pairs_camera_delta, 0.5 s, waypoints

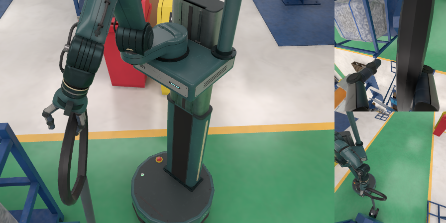R -268 42 733, -42 71 56, 90 28 32, 34, tips 0 -25 122, 10 23 123, -10 23 123. Camera 1876, 1 -69 -73

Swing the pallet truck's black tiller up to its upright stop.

position x=+8 y=+2 z=+2 rotation rx=+0.0 ry=+0.5 rz=-0.4 grip=+49 thumb thumb_x=+0 thumb_y=-24 thumb_z=+0 index index_x=+0 index_y=+29 index_z=-1 middle middle_x=+0 middle_y=+31 middle_z=-1
